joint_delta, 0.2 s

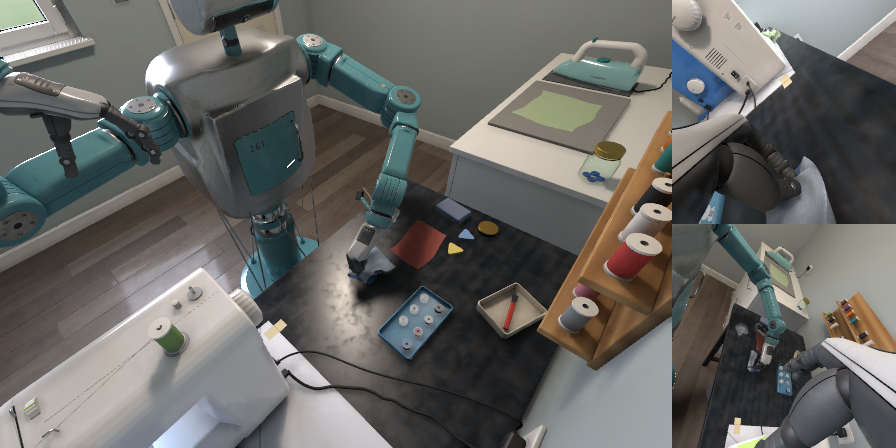R joints 86 75 -11 109 127 -115 -6, 310 -360 452, 0 0 -100, 50 87 0, 96, tips 15 -12 123, 21 106 124, 4 106 125. L joints 79 17 -92 79 88 -41 -26, 504 -41 22, 0 -4 -100, -14 99 -4, 0, tips 15 -40 124, 17 -54 125, 6 -45 63. Torso joints 241. Camera 841 -398 693, -53 46 -71, 72 69 -9

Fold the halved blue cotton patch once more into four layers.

R500500500500500500500500t500500500i500500500m500500500 L497496499497497504501501t500493498i501507497m500500501
